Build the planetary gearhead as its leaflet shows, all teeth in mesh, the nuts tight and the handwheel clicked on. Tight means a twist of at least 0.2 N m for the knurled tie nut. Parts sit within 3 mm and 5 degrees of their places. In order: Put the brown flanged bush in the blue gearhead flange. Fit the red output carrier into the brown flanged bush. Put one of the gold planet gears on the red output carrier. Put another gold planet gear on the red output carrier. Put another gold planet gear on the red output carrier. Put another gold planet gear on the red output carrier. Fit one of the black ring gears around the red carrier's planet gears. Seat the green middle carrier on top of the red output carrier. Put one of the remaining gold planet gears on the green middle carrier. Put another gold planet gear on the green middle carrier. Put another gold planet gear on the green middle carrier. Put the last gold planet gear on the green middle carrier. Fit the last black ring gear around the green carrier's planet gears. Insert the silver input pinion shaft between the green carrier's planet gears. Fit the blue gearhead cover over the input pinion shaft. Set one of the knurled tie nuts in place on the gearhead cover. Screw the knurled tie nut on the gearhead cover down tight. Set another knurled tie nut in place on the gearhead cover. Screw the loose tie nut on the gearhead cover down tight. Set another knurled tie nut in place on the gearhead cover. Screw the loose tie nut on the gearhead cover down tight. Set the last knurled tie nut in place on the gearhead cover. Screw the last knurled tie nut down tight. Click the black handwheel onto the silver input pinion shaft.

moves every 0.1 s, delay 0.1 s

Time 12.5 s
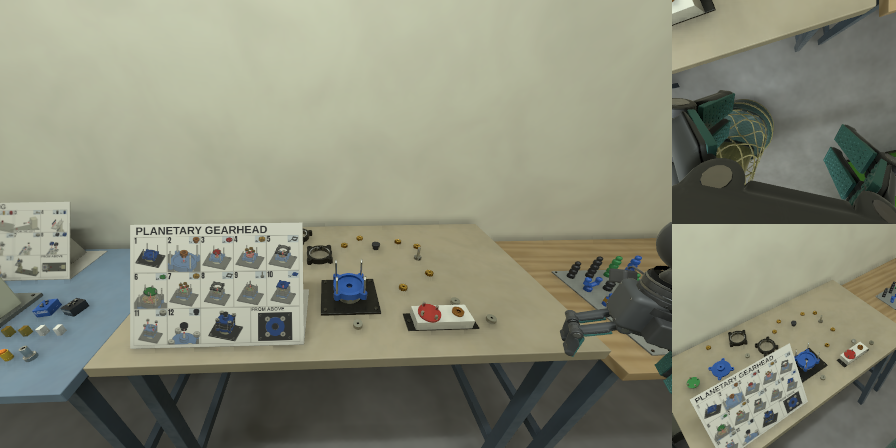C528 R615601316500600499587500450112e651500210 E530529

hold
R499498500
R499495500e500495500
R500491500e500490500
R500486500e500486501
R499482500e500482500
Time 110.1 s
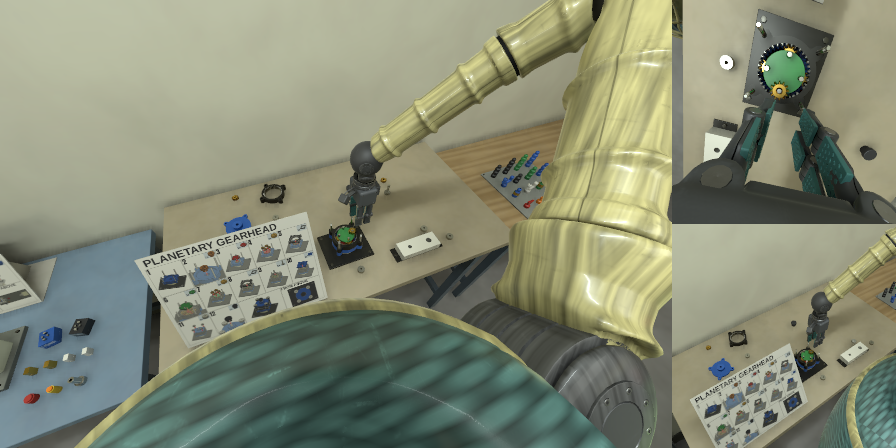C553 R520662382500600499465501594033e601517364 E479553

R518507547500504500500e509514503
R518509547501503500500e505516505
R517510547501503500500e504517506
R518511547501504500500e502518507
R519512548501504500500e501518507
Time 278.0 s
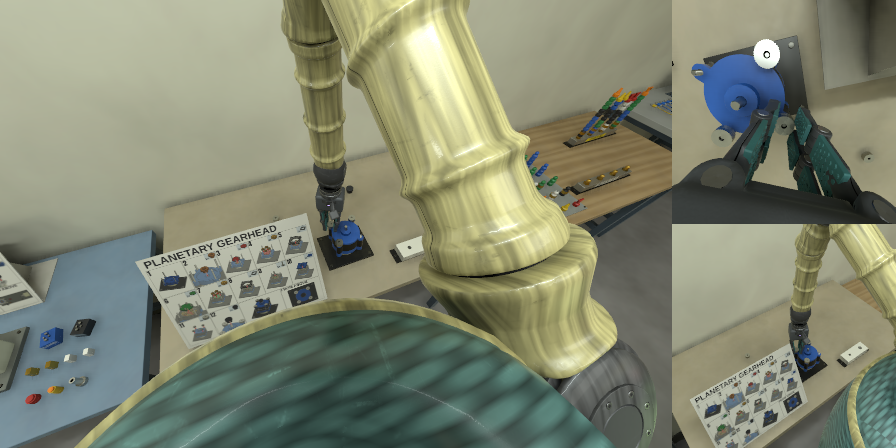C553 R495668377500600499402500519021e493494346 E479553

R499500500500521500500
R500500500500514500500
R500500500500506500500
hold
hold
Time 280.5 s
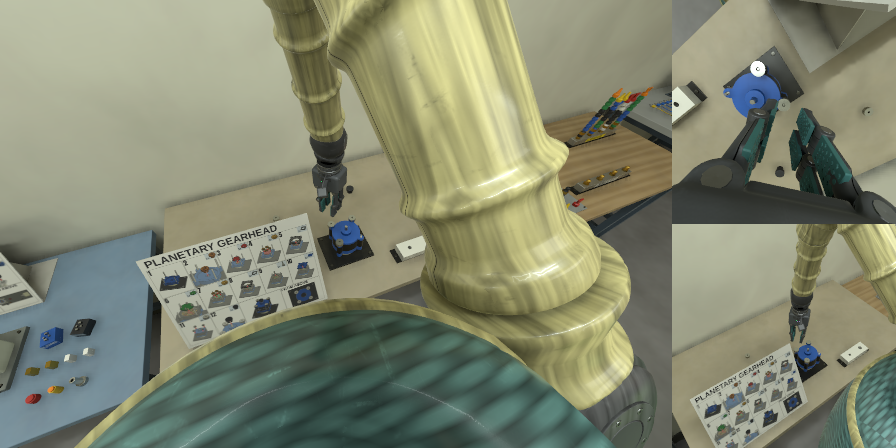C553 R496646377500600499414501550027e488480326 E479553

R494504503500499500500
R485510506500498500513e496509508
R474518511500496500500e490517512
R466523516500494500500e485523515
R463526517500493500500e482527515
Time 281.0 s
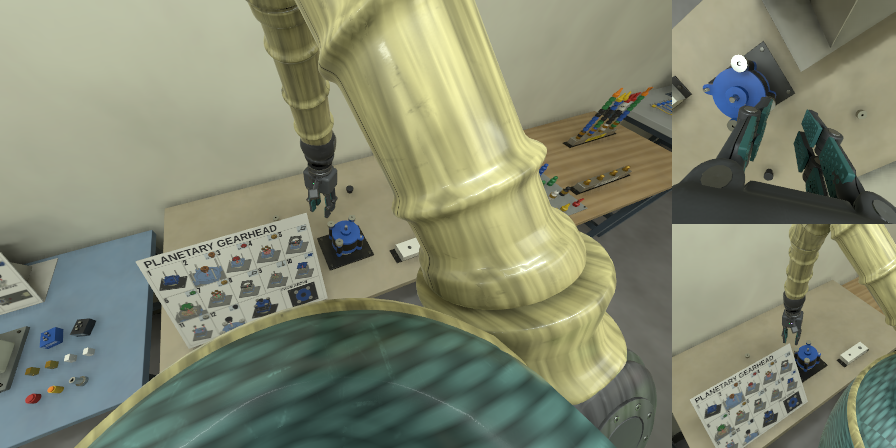C553 R487652381500600499411501546040e485484329 E479553

R461527518500493500500e483529516
R460528518501493500500e485529517
R460527518501493501500e486529516
R461527518500493501500e487530516
R461527517500493501500e487531515
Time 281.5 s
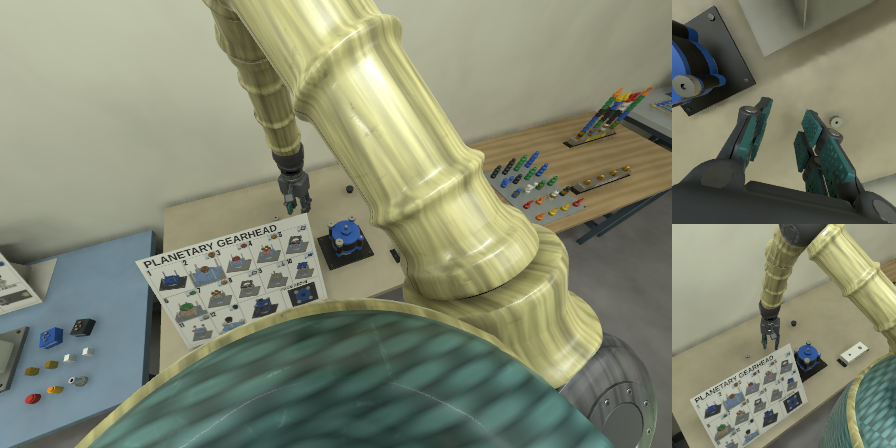C553 R466667391501600499406501534040e475500337 E479553

R461527517501493501500e488531514
R461527517501494500500e490532515
R466523516501494500500e490530512
R471520514501495501500e492526510
R479515510501496501500e496518507
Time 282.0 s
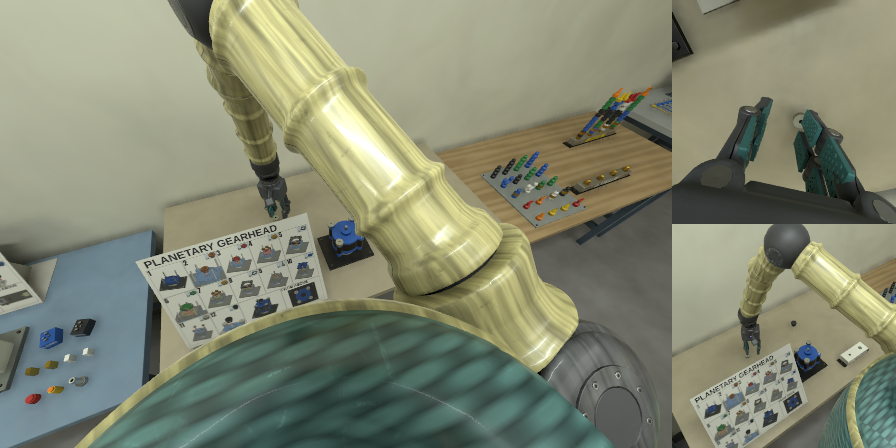C553 R446681400501600499402501522040e468517344 E479553

R487508505e497511504
R494503502
hold
R500500500
hold
R500501500
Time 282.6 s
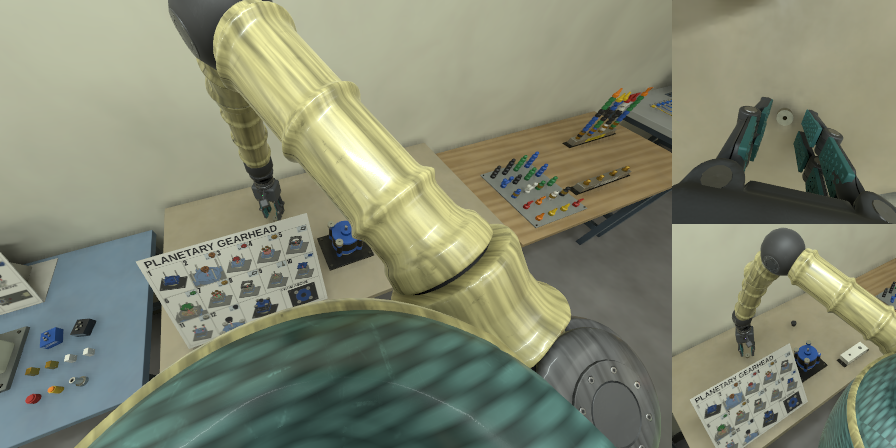C553 R441685403501600500402501519040e466524346 E479553

R499506502
R499512504
R499516503e495515503
R500517502e496515503
R500512501e498511503
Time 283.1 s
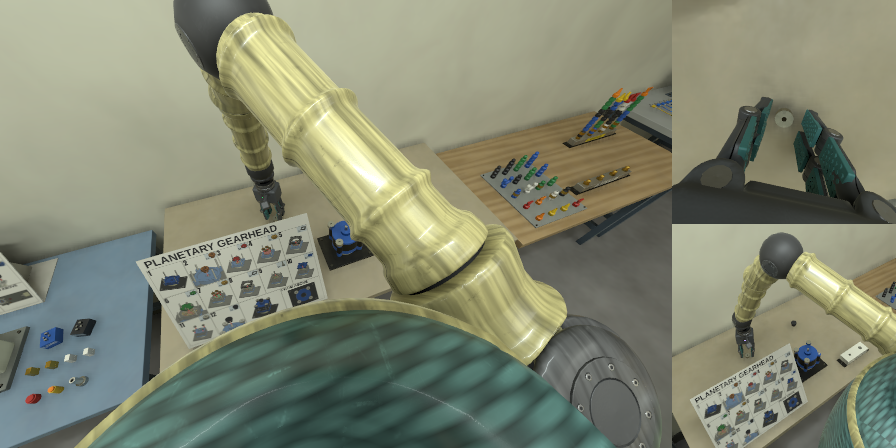C553 R441689404500600499402501519040e465528347 E479553

R501507500e499507503
R500503499e499503501
R500501499e500501501
R500500500
R500500500500499500460
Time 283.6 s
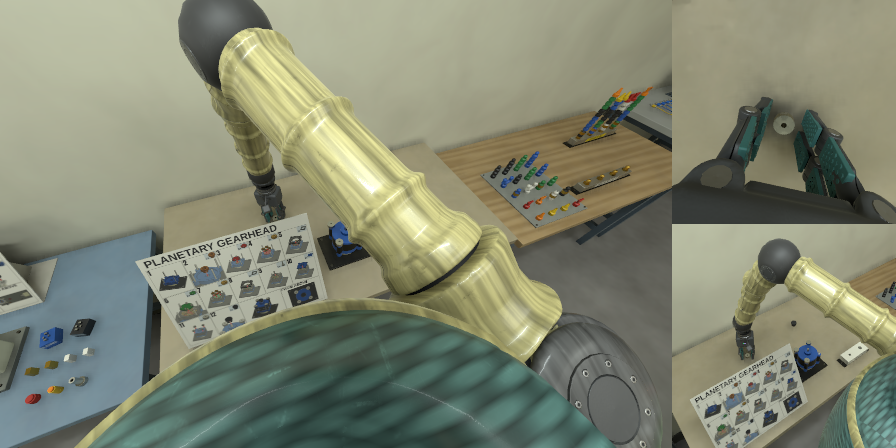C553 R441693404500600500402501519040e465531348 E479553

hold
hold
hold
hold
hold
R501491500
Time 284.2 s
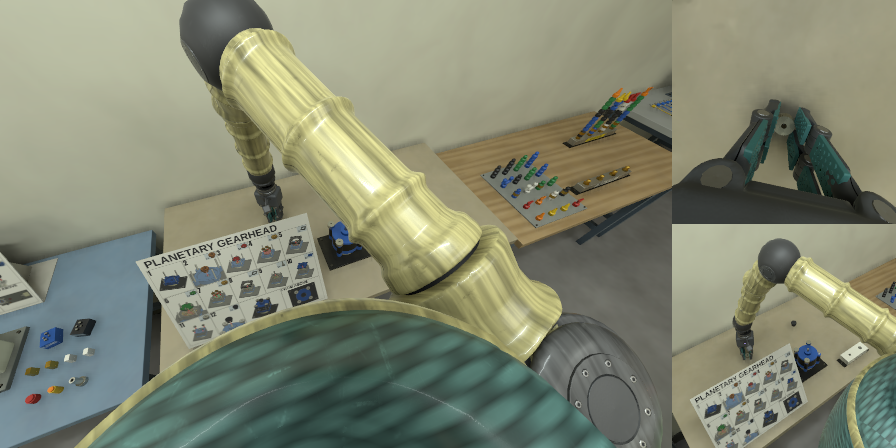C553 R441693404500600500402501519021e465532349 E479553

R503482499
R512475494500495500500e506476493
R523473488500490500500e511469492
R533472484499487500500e515465493
R540473482499485500500e518464493
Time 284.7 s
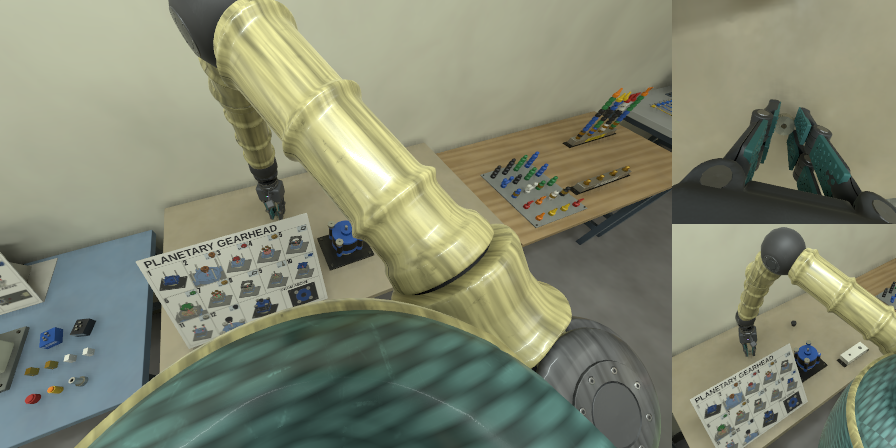C553 R446684402500600500401500511021e468521346 E479553

R542474481499484500500e520465493
R542475480499483499500e520467492
R542474480499483499500e521467492
R542474480500483500500e520468490
R543475480500484500500e520470489
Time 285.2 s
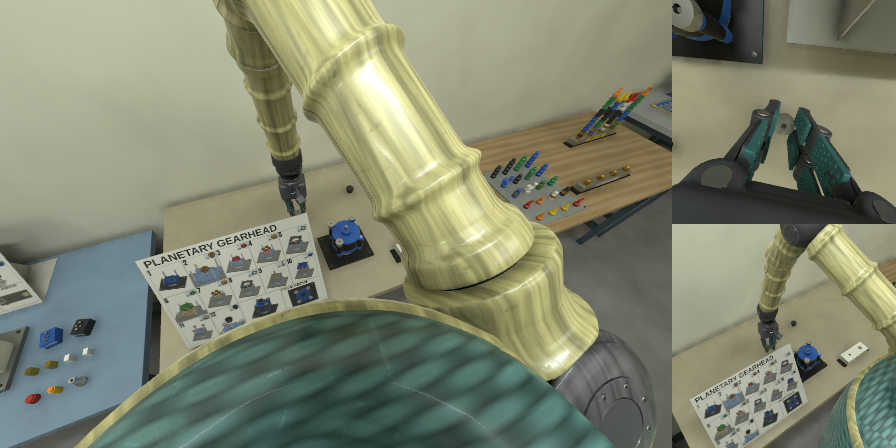C553 R468669391500600500402500481021e479502342 E479553

R543476480499484499500e521472490
R543480481499484499500e521476491
R543486481499484499500e523480495
R545492479499484500500e526484501
R547496479500484500500e528487506
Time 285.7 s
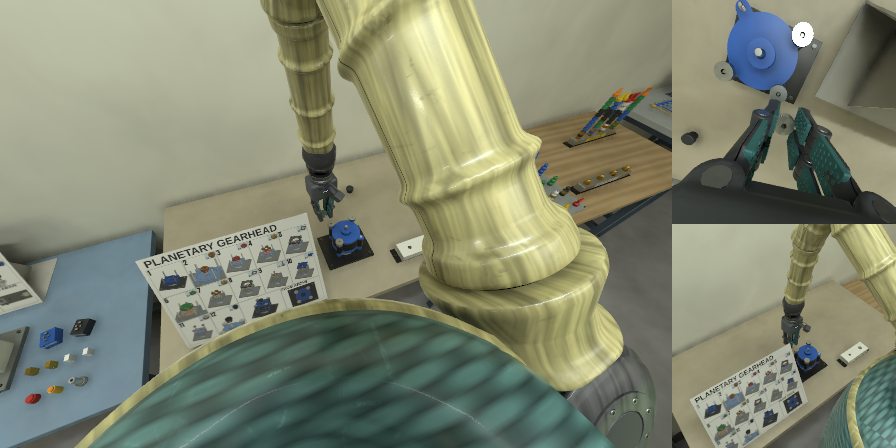C553 R492657380500600500412500452021e493487338 E479553

R547500478500484499500e532491510
R546502479500485499500e535494511
R538507482500488500500e534499515
R528511487500492500500
R516514493499496499500
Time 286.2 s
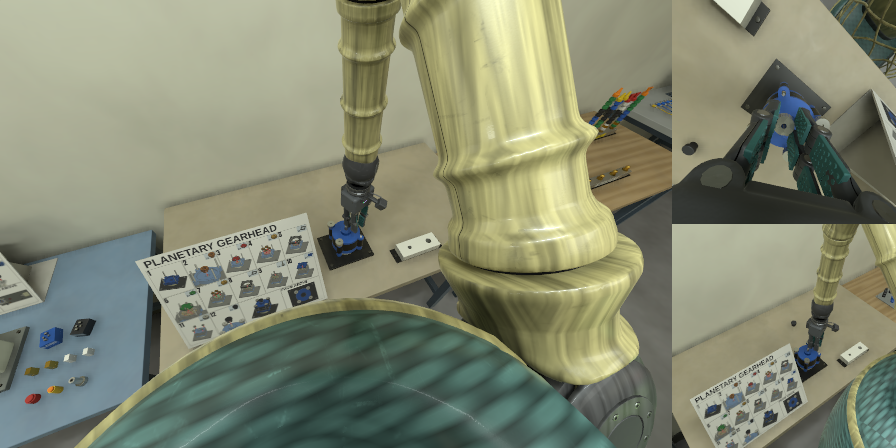C553 R516658369500600500429500429021e512482344 E479553

R506513498
R500508499
hold
R500499499501500500500
hold
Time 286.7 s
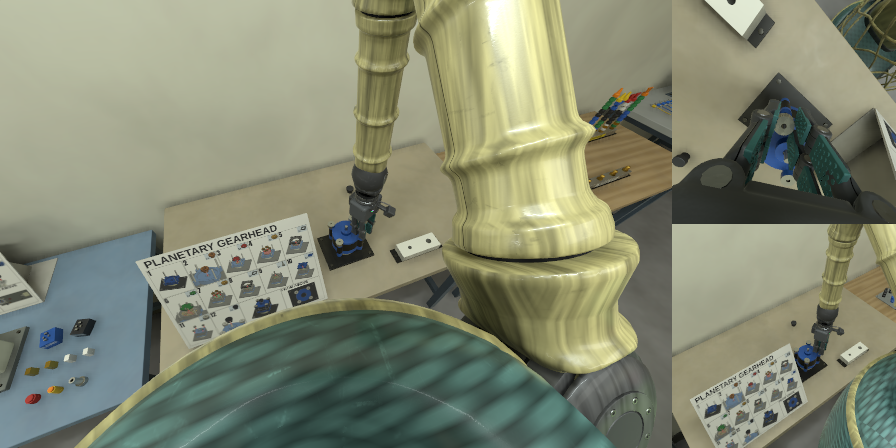C553 R520663367501600499432500427021e518486350 E479553

hold
hold
hold
R499499500
hold
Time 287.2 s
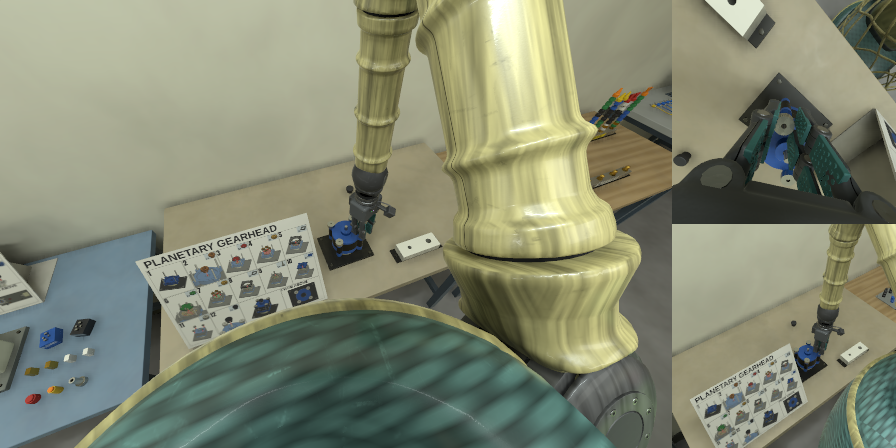C553 R520663367500600500432500427021e518486350 E479553

hold
hold
R499502500
R499503499
hold
R500501500
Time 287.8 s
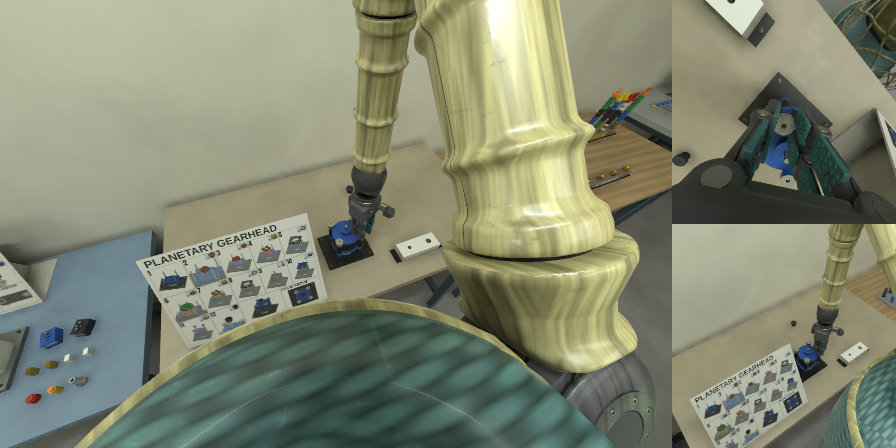C553 R520664367500600500432500427021e518487351 E479553

hold
hold
hold
R500500499
R501501498
R501502498
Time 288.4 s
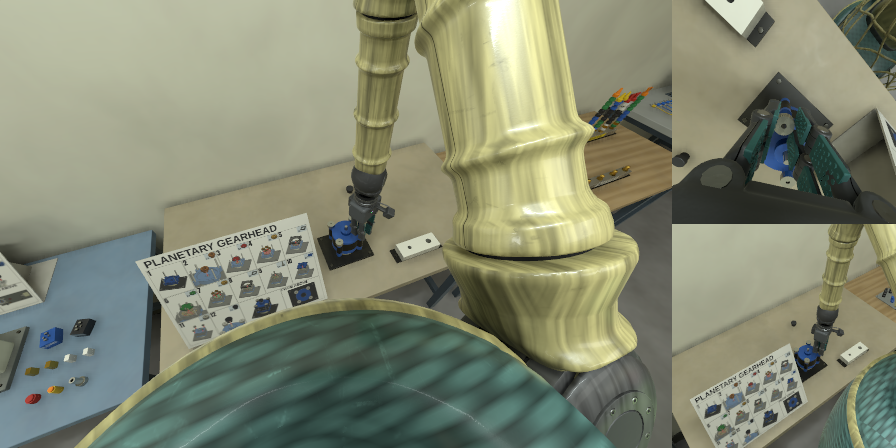C553 R520664367500600500432500427021e518487351 E479553

R500503499
R500504499499500500500
R500504500
R499504500
R499503500500503500500
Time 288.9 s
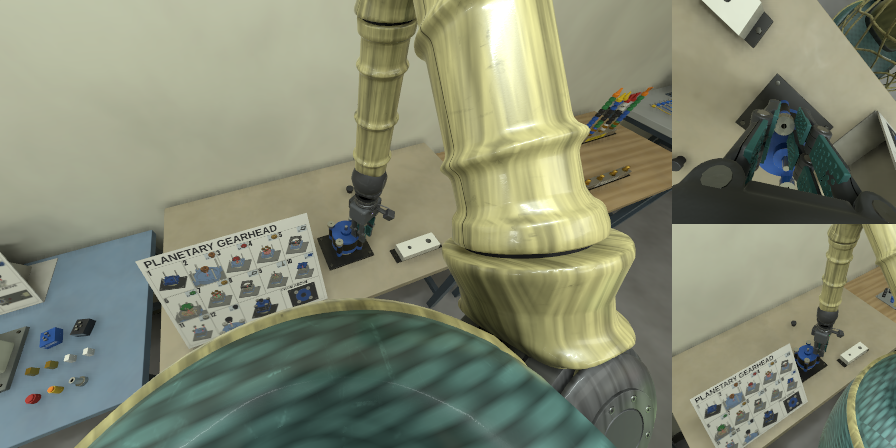C553 R520666366500600499432499427021e519489353 E479553

R500501500500523500500
R500500500500498500500
hold
hold
hold
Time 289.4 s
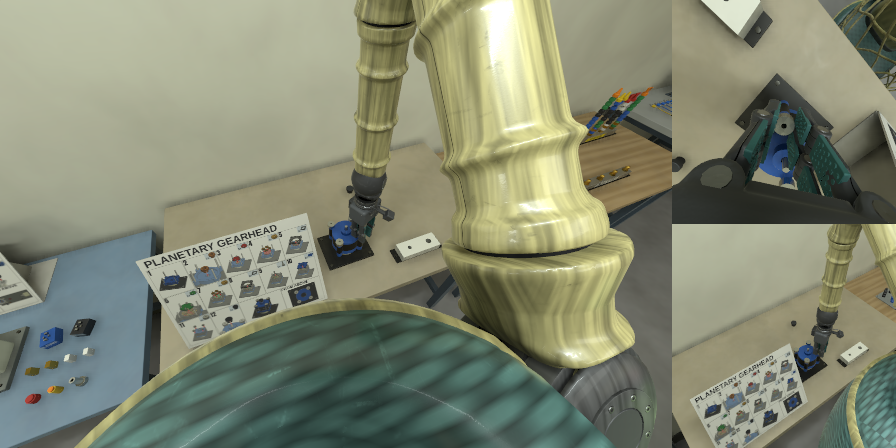C553 R520667366501600499432500427021e519489353 E479553

hold
hold
R500501500500522500500
R499501500500545500500
R499501500501554500500
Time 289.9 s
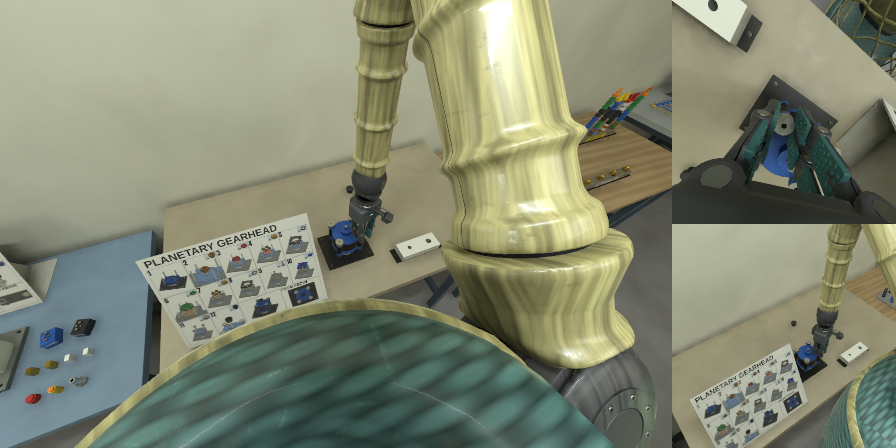C553 R520667366500600499417500445021e518489353 E479553

R499501500501554499500
R499501501500555500500e480502495
R499501501500552500510e477503494
R499501501500532499507e482503495
hold
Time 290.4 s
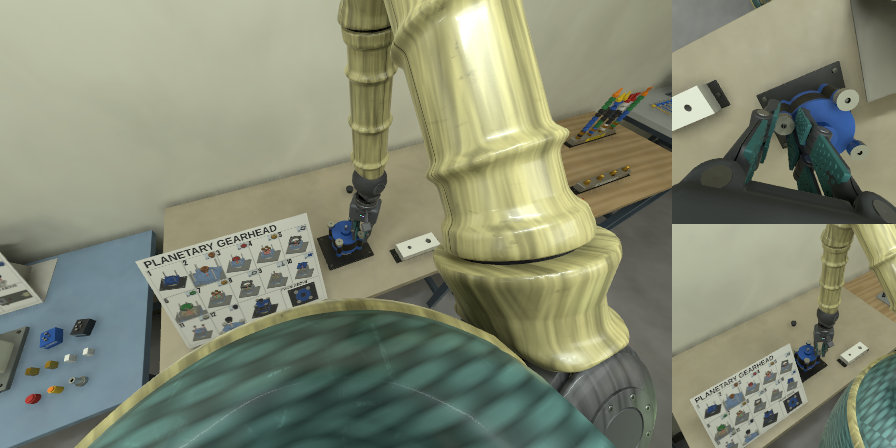C553 R520667366500600499407500537027e510490351 E479553

hold
hold
hold
hold
R493500490
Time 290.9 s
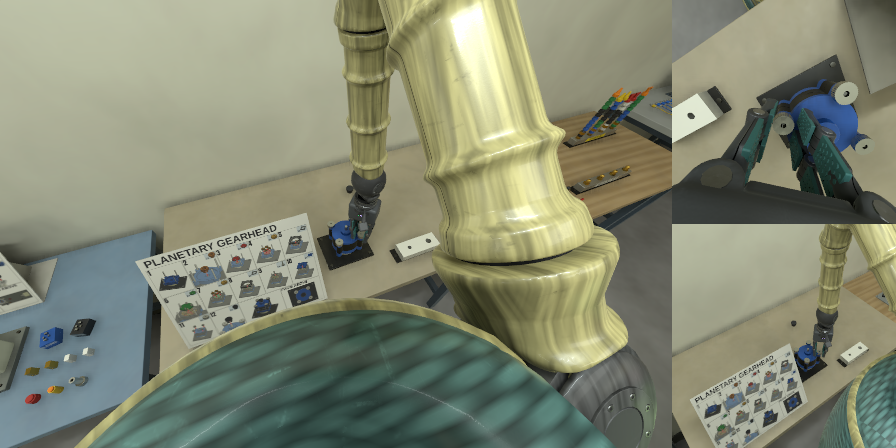C553 R520667366501600499408501540028e509490351 E479553

R490500482500501500500
R495499485
R503499494500500501500
R509500507
R511501518e467504493
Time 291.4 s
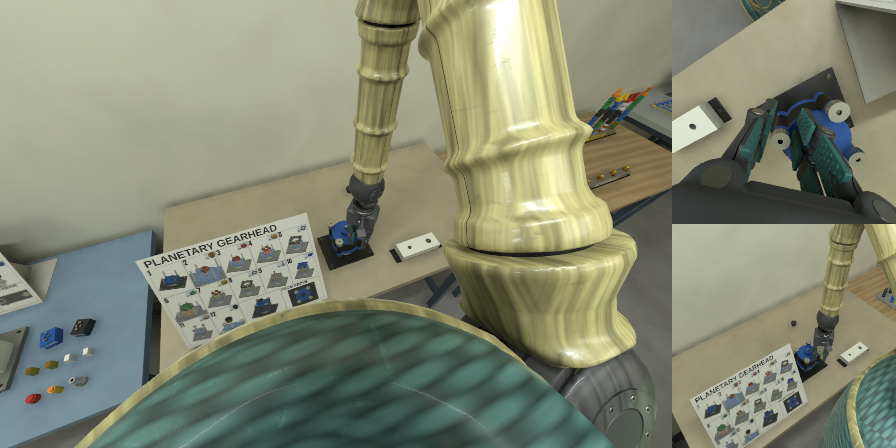C553 R519667362500600499409500541029e520489353 E479553

R512500523e451508489
R510499522e459510491
R504500516
R497500507
R491500493
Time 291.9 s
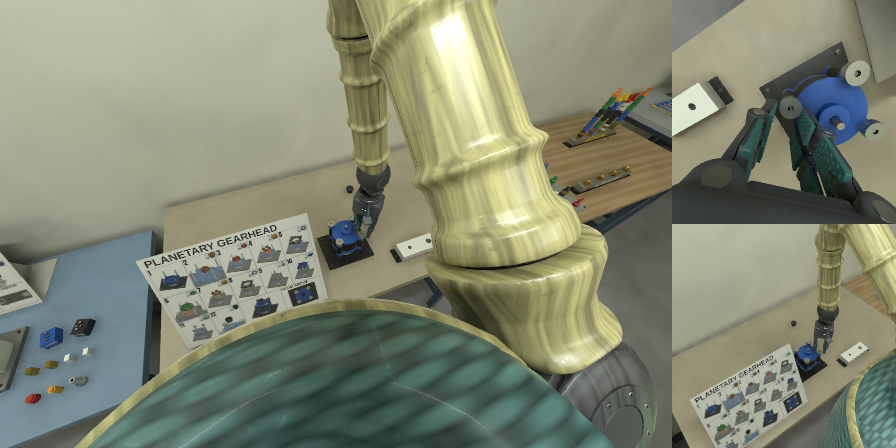C553 R523667372500600499409500541028e503493350 E479553

R488499481
R487500475
R489500477e553491514
R496500484e555495516
R504500493e538498511
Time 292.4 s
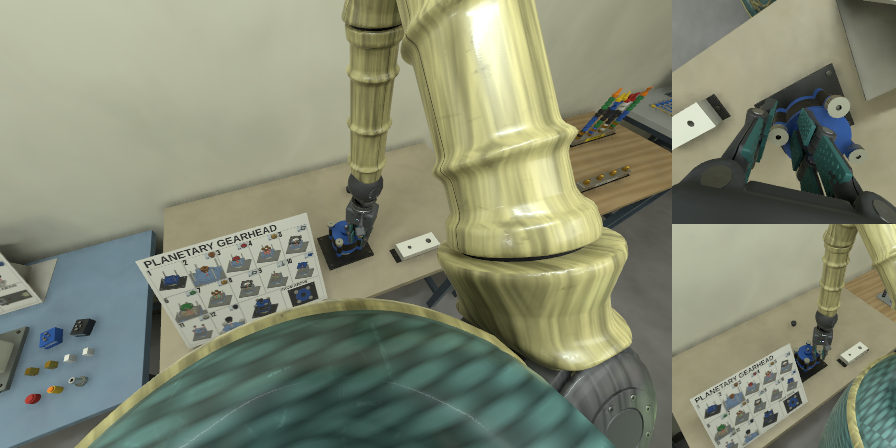C553 R518667362501600500409501541028e514490352 E479553

R508500507
R510500518
R511499523
R511499522
R504500516
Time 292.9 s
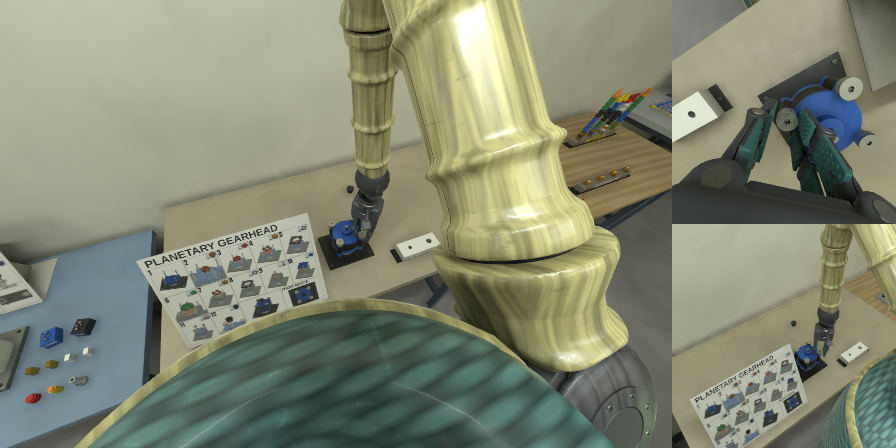C553 R523667369500600499409500540028e511491352 E479553

R496500506
R491500493
R488500481
R487500476
R489500477e551491513
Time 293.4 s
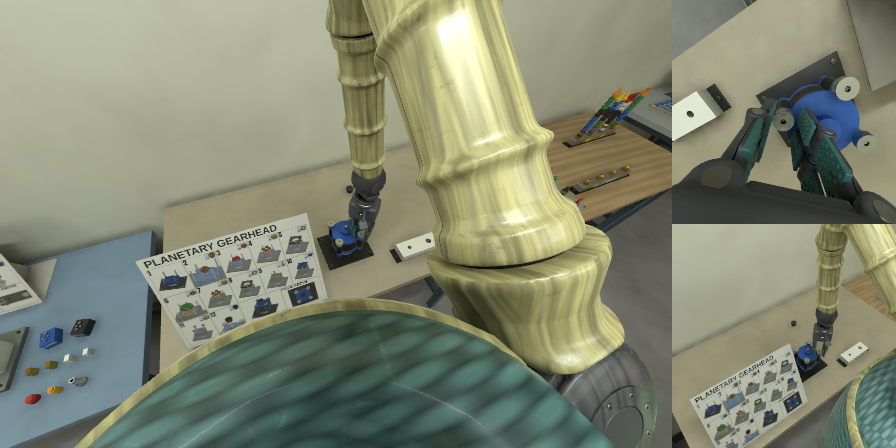C553 R520667367501600499409501540029e505492350 E479553

R496499484e555495515
R504499493e539498511
R508500507e501501501
R510501518e467504493
R511500523e456506490
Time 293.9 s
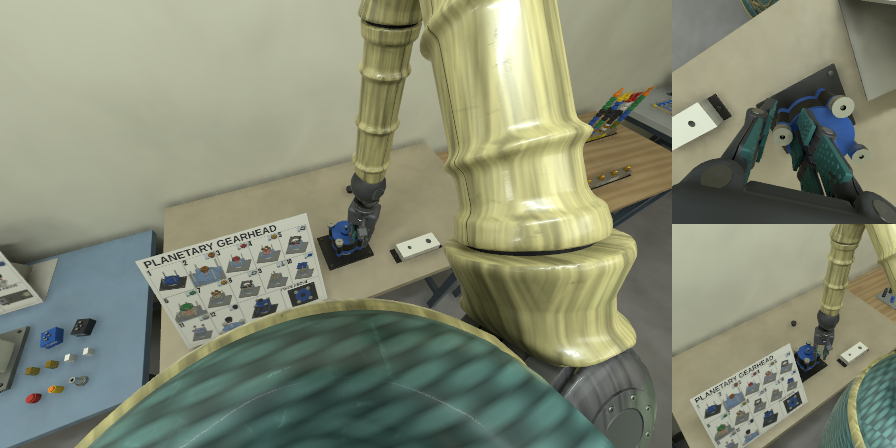C553 R520667364500600499408500540029e521489354 E479553

R511499523e460508492
R504500516e469507493
R496500506
R491500492
R489499481
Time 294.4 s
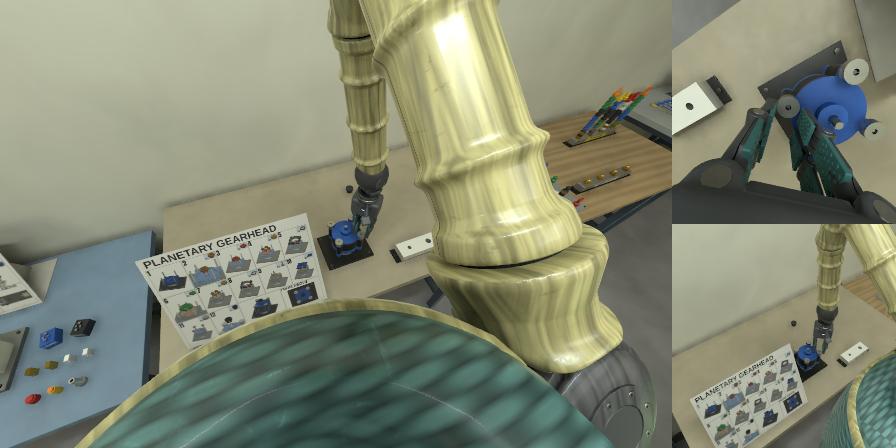C553 R522667371500600499409501541029e504493350 E479553

R487500476
R489500478
R496500484
R503499493
R509500507
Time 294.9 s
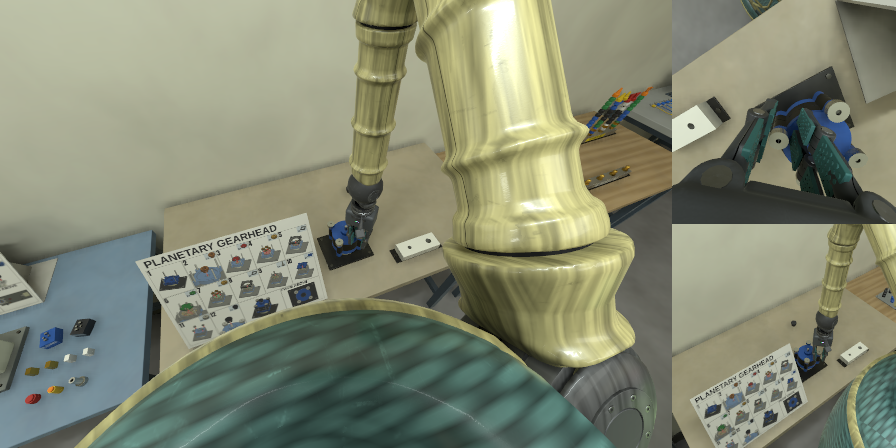C553 R518668361501600499409501541028e520490354 E479553

R510500518
R511500523
R511499522
R504500516
R497500507
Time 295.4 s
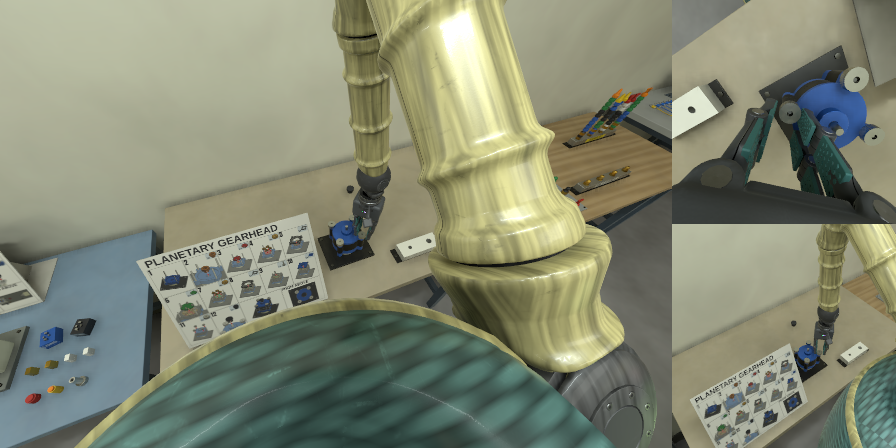C553 R523667371500600499409500541028e507492351 E479553

R492500491
R492499480e512494501
R495499485e511495501
Re505498500
Re500500500
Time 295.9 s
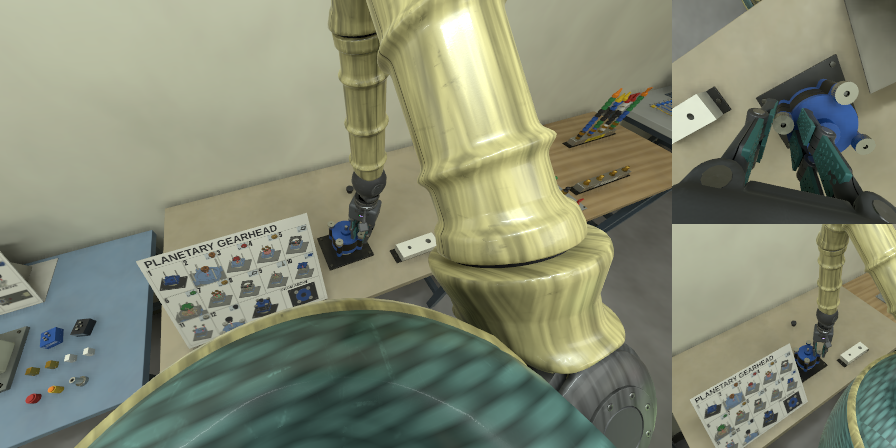C553 R520667367500600499409500541028e506491350 E479553

Re499500500
R500500499e499500500
Re499500500
R499500499
R493500491e519496505
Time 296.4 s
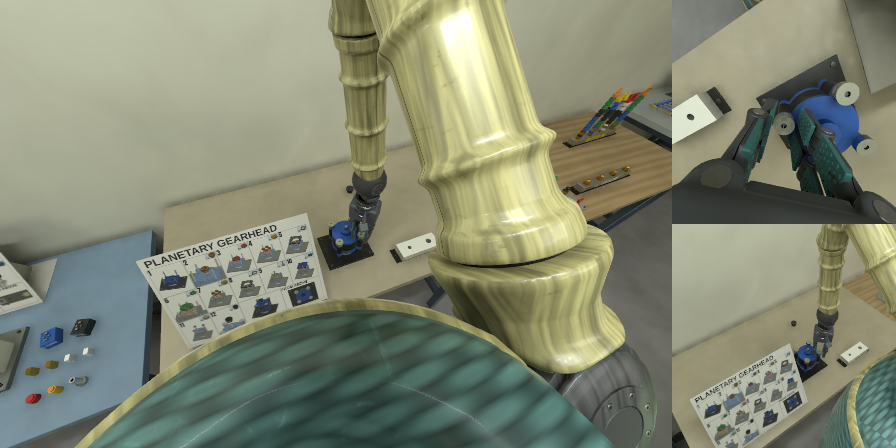C553 R520668366500600499409501541028e506491350 E479553

R489500482e539493510
R497500483499500500500e505498500
R504499493500500501500e460504486
R506499508e460507488
R510499518e484506497
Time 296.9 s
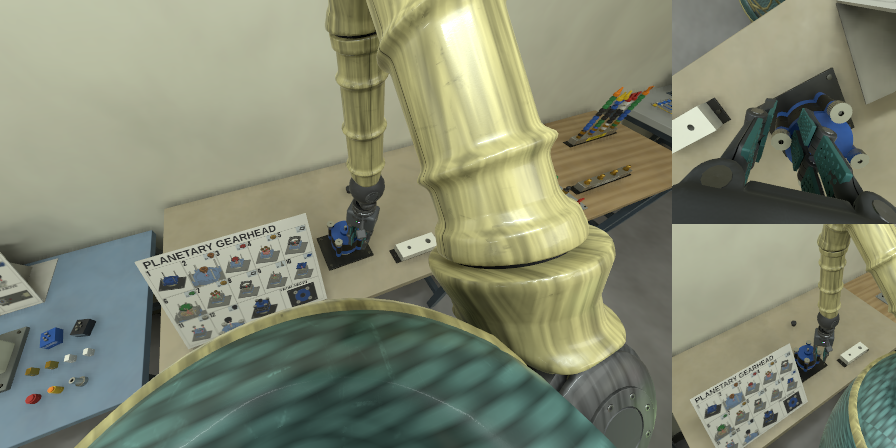C553 R519668361500600499408500540029e505491349 E479553

R514500523e493506501
R514501522e487508500
R505500516e484507498
R495500505e485505496
R490500491e493499495
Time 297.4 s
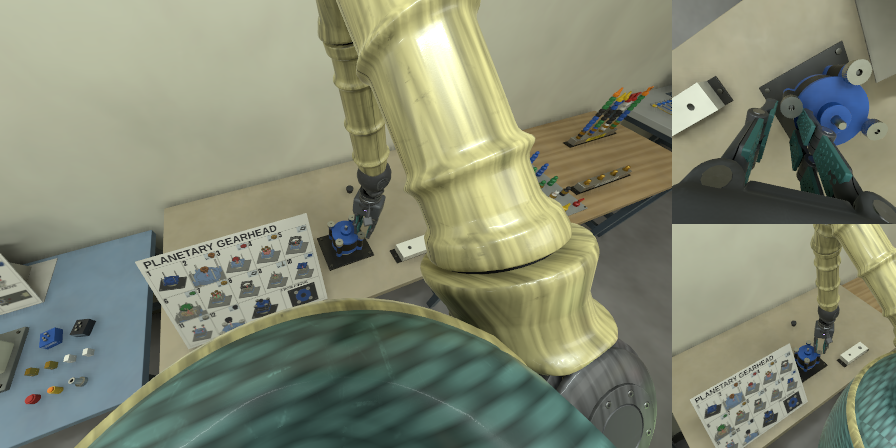C553 R523668371499600499409500541028e499494348 E479553

R490500480e503494496
R488500476e503493496
R489500477e501495497
R496499484e503497499
R504499494e506498502
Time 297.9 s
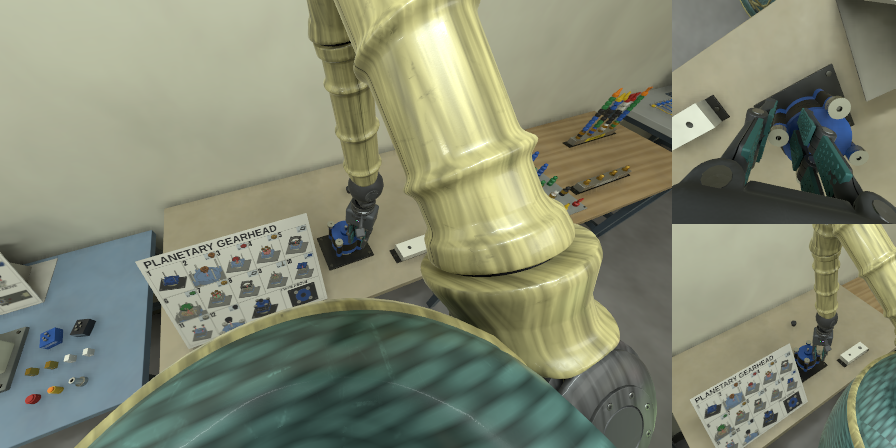C553 R518668362501600500409501541028e497492346 E479553

R510500508e515499508
R512501518e516501510
R513501523e504505506
R512500522e489508501
R504500515e483508498
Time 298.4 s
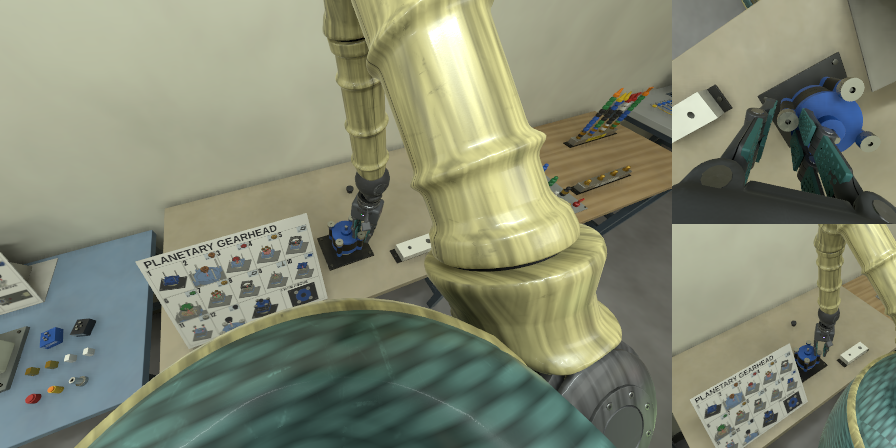C553 R522668368499600499409499541029e502492349 E479553

R496500505e485505495
R491500493e495499496
R490500482e508493499
R488500477e517491502
R489500476e507494498
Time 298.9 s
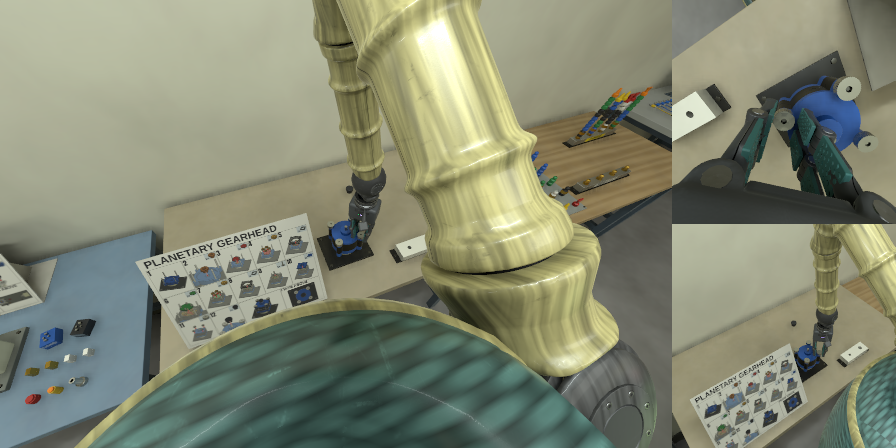C553 R520668366501600500409501541028e498493348 E479553

R496500483e494499495
R503499493e491502497
R509500507e505501504
R512501519e513502509
R514501524e505504506
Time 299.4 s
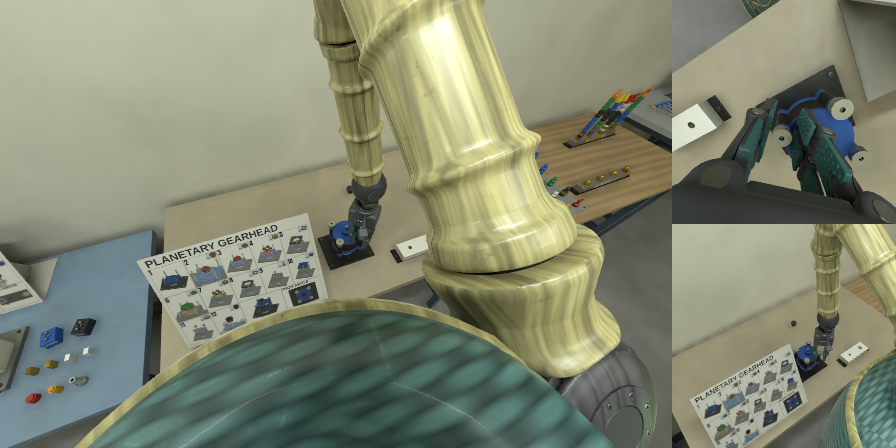C553 R521668364500600500409500540029e500492348 E479553

R512500522e492507502
R504499515e486507498
R497500505e486504496
R493500491e498498497
R494500482e514492501
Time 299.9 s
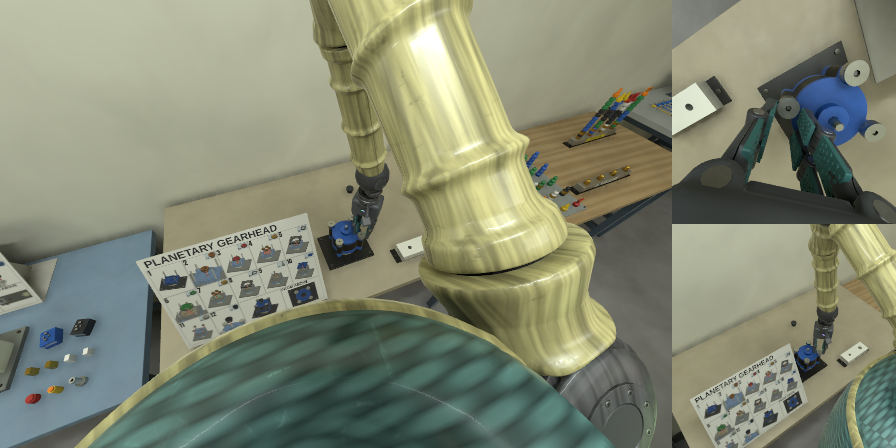C553 R522668371500600499409500541028e496495348 E479553

R497500486e515493503
R499500494e506497501
Re501499500
R499500500500500500472
hold
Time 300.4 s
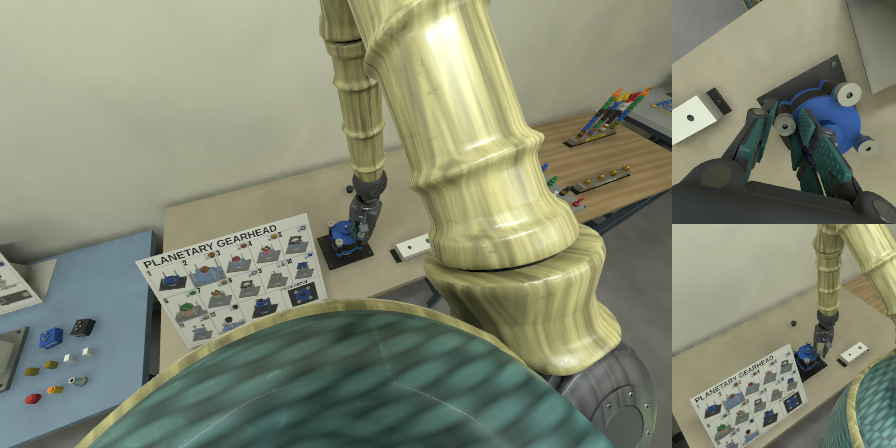C553 R521668366500600499409500541028e501493348 E479553

hold
hold
R500499500500504500500
R500499500500522500500
R500499500500541500500
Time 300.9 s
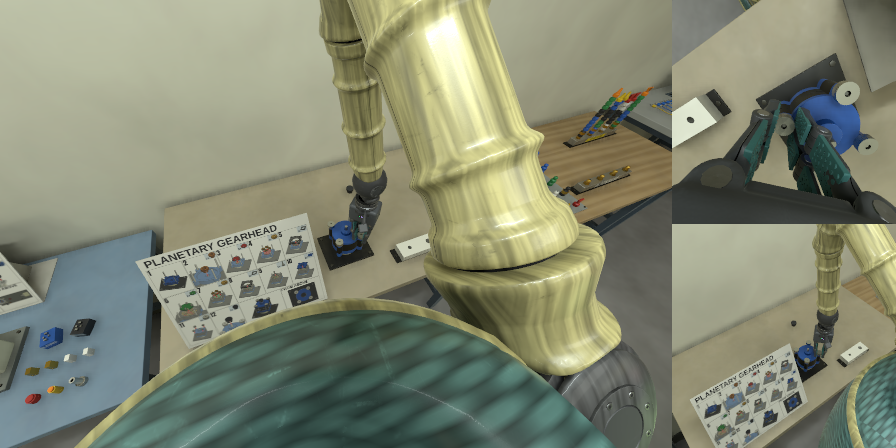C553 R520668366500600499412500547021e501493349 E479553

R500499500500549499500
R500499500500551499500
R501499500500551500500
R501499500500551500500
R501499500499537499500
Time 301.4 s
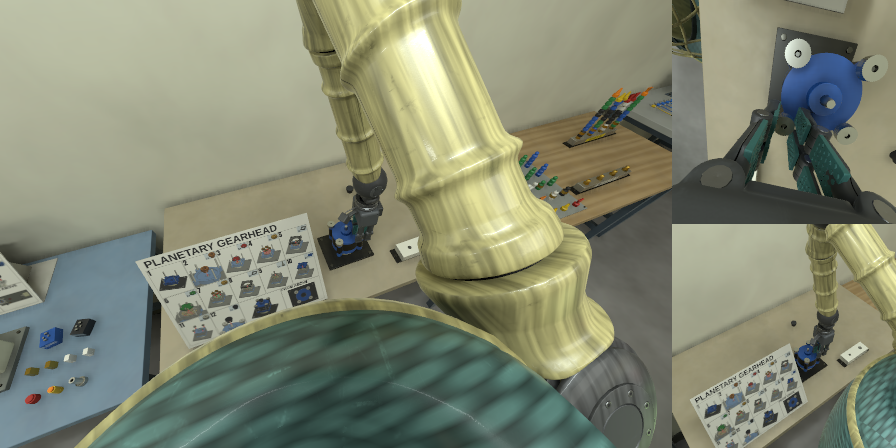C553 R521668366500600500485500599021e493495346 E479553

R500500500500516499500
hold
R501500500500501500500
hold
hold
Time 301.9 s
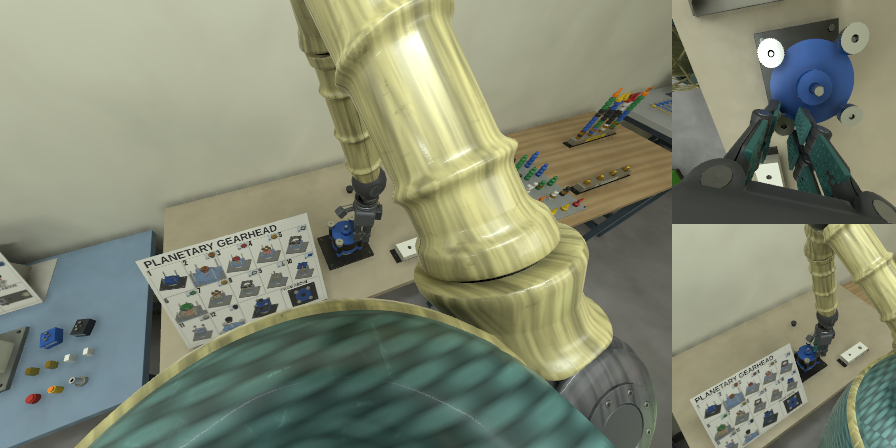C553 R520668366500600499508500600021e491495345 E479553

R500500500500517500500
R500500500500531500500
R500500500500526500500
R500500500500514500500
R501500500500507500500
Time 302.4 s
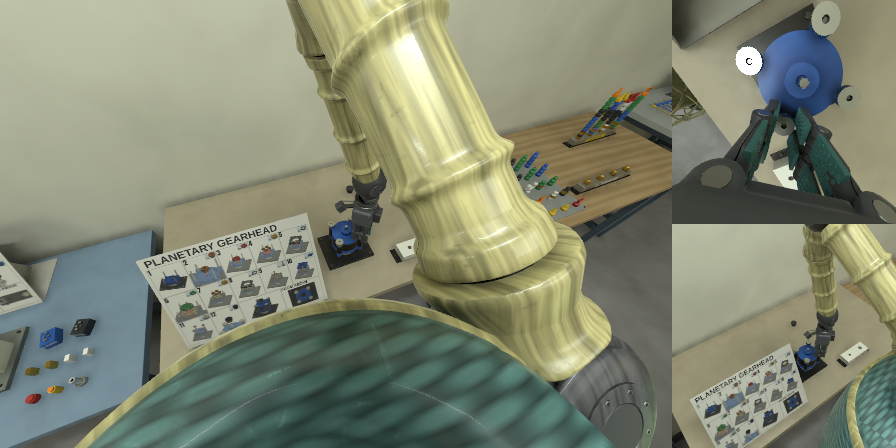C553 R521668366500600499538500592021e489496345 E479553

hold
hold
R500500500500500500500
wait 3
R500500500500500500510
R500500500500500500506
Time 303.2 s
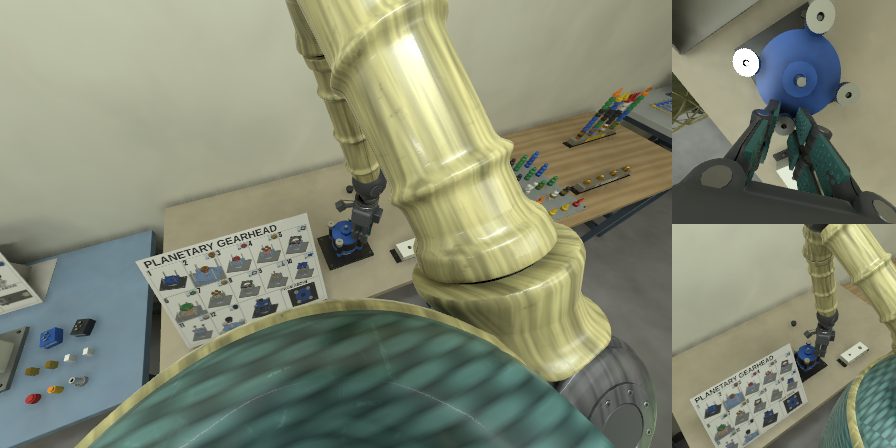C553 R521668366500600499541500591021e489496344 E479553

hold
hold
R500496499e503496499
R500489499500502500500e511487495
R500483502e509483490
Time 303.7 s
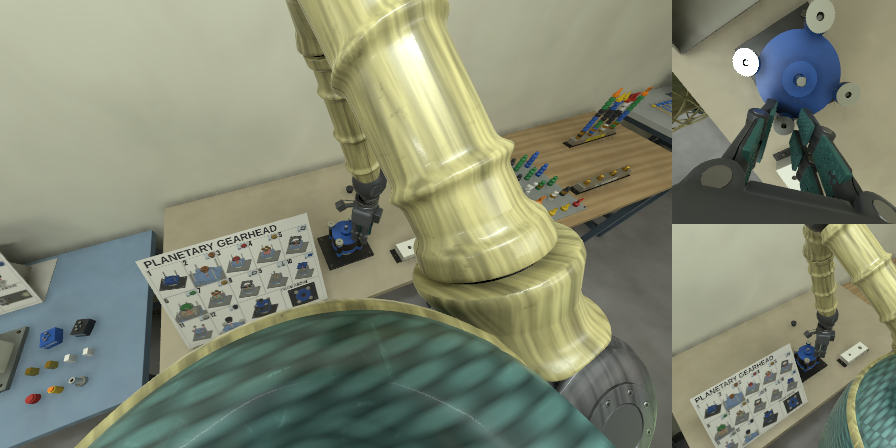C553 R521668366500600499541500591027e490495344 E479553

R500480508e497486484
R498482517500500500521e492492487
R496488532500501500500e493500495
R496495544499502500500e497507505
R497500550499502500500e493515510
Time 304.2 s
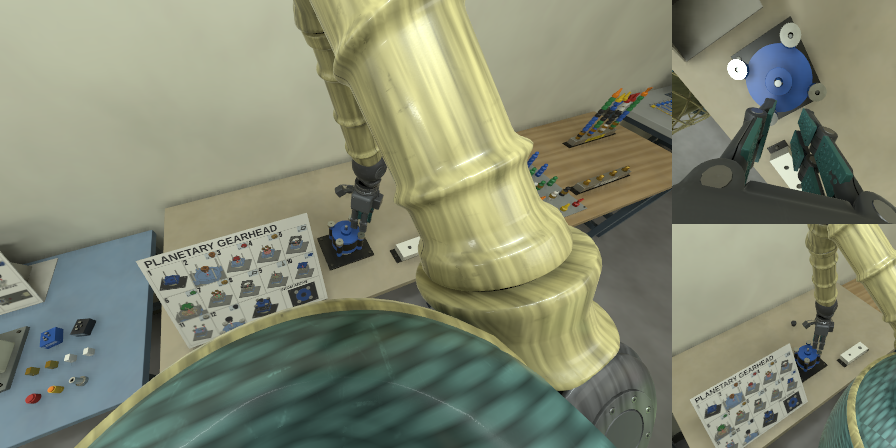C553 R520659374500600500543500590039e490490339 E479553

R497504551500502499500e488522513
R495510547501502499500e488527516
R495515545501502500500
R496520546
R497523547501502500500e497535523
